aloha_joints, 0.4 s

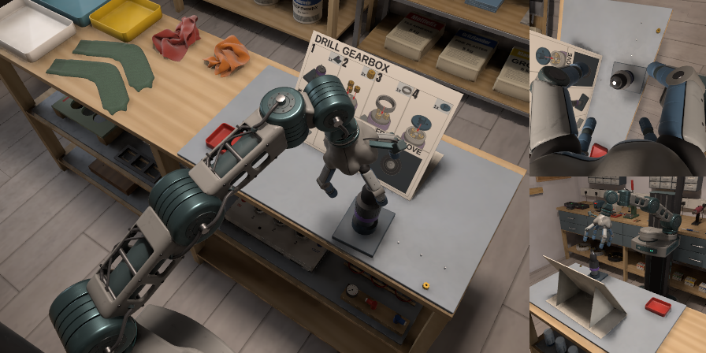R joints -96 113 49 32 22 77 172, 590 -54 264, 31 -18 -93, -79 49 -36, 130, tips 0 -74 157, 74 0 157, 0 74 157, -74 0 157. Torso joints 593. Camera 13 -276 1063, 46 39 -80, 59 -81 -6
[-1.668, 1.966, 0.852, 0.567, 0.376, 1.344, 3.011, 0.81, 0.000, -0.074, 0.157, 0.074, 0.000, 0.157, 0.000, 0.074, 0.157, -0.074, 0.000, 0.157, 0.593]

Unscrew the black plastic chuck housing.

[-1.622, 1.936, 0.993, 0.317, 0.404, 1.484, 3.003, 0.80, 0.000, -0.075, 0.158, 0.074, 0.000, 0.157, 0.000, 0.074, 0.157, -0.074, 0.000, 0.157, 0.593]
